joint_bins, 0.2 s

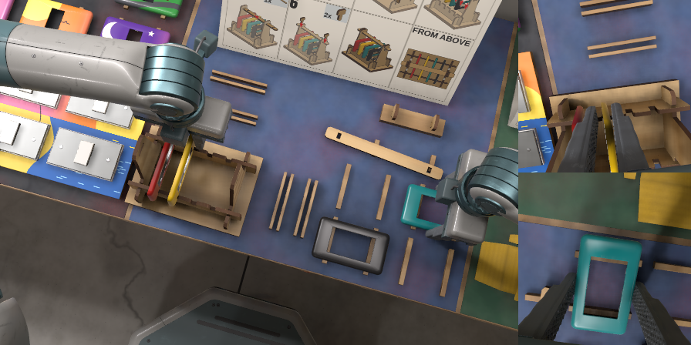R joints 98 52 -103 125 -90 82 -18, 495 -253 15, 0 0 -100, -100 0 0, 70. L joints 103 42 -98 124 98 -85 81, 488 172 77, 0 0 -100, -1 -100 0, 18. Torso joints 575. Base. Camera 269 17 1001, 21 4 -98, 27 -96 2

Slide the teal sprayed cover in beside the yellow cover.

129 128 129 128 129 129 128 119 128 128 128 128 129 128 128 36 128 128 128 128
